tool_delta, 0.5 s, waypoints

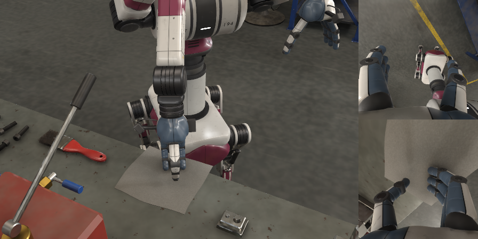R -29 700 689, 2 94 -33, -8 33 94, 38, tips 0 -28 145, 23 28 146, 0 27 147, -23 27 146. L 372 525 1015, 0 100 0, -96 0 -29, 126, tips 0 76 145, 23 -74 147, 0 -74 147, -23 -74 147. Camera 727, -2 62 79, 100 2 0

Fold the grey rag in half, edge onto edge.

R493506503499500502504t500500500i500502501m500504501r500504501 L501501500
